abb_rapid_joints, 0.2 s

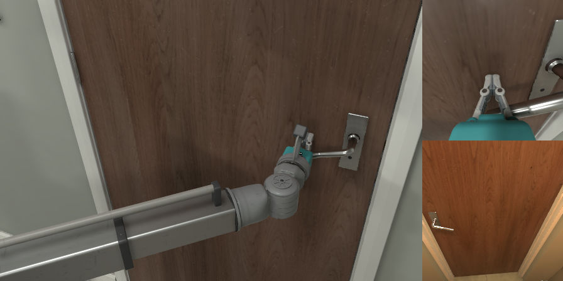R joints -87 207 180 90 -47 90, -43 1005 998, -70 71 0, 71 70 0, 0. Torso joints 498. Camera 633 536 1641, -73 26 -63, 36 93 -4
MoveAbsJ [-87.1,207.2,179.9,89.8,-47.3,89.9], vmax, fine, tool0;
g_MoveTo 0.0;
Set_torso [498.4];

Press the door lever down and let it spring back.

MoveAbsJ [-87.1,207.8,180.5,90.1,-47.3,89.7], vmax, fine, tool0;
Set_torso [525.8];
